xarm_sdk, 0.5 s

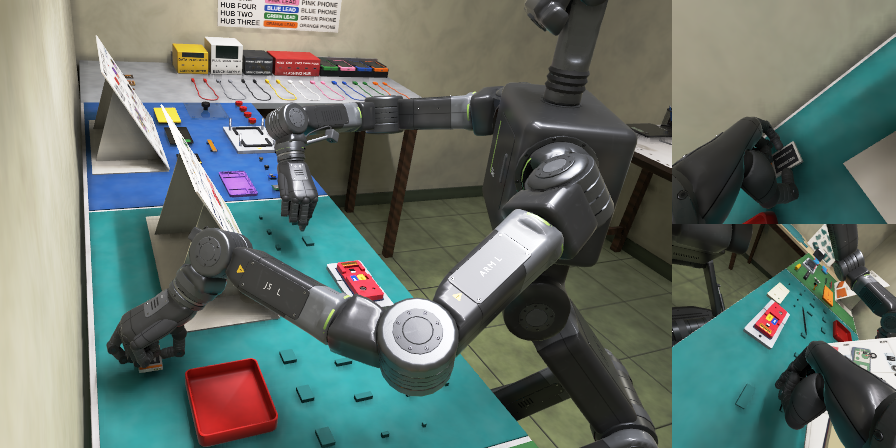R 446 -52 60, 0 -1 -100, -50 87 -1, 0, tips 21 44 80, 18 47 124, 6 44 75, -10 40 66, -23 38 60. L 603 370 11, 0 0 -100, -88 -47 0, 18, tips 17 -24 106, 17 -69 107, 7 -45 63, -10 -42 56, -22 -42 51. Base. Camera 306 993 634, 6 -88 -47, -99 -13 12
right.set_servo_cartesian([446.4, -52.2, 60.2, -179.5, -0.2, -150.2])
right.set_gripper_position(0)
right.move_thumb(21.0, 44.1, 80.2)
right.move_index(17.7, 47.1, 124.3)
right.move_middle(6.3, 43.8, 74.7)
right.move_ring(-10.0, 40.0, 66.5)
right.move_little(-22.6, 38.2, 59.6)
left.set_servo_cartesian([602.5, 370.0, 11.1, 180.0, 0.0, -62.2])
left.set_gripper_position(156)
left.move_thumb(16.9, -24.1, 106.5)
left.move_index(17.5, -68.7, 107.5)
left.move_middle(6.6, -44.6, 62.7)
left.move_ring(-10.4, -42.3, 56.0)
left.move_little(-21.6, -41.7, 51.0)
base.move(0.0, 0.0, 0.0)

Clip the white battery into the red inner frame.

right.set_servo_cartesian([446.4, -52.3, 60.1, -179.5, -0.2, -150.2])
right.move_thumb(21.2, 44.6, 80.4)
right.move_index(17.6, 47.7, 124.8)
right.move_middle(6.2, 43.4, 74.8)
right.move_ring(-10.2, 40.2, 66.7)
right.move_little(-22.6, 38.2, 59.5)
left.set_servo_cartesian([594.6, 389.4, 28.7, 179.8, -0.2, -54.1])
left.set_gripper_position(21)
left.move_thumb(16.7, -27.1, 105.1)
left.move_index(17.6, -64.3, 105.9)
left.move_middle(6.6, -44.7, 62.6)
left.move_ring(-10.7, -42.5, 55.7)
left.move_little(-20.9, -40.8, 51.7)
base.move(0.1, -0.2, 0.0)
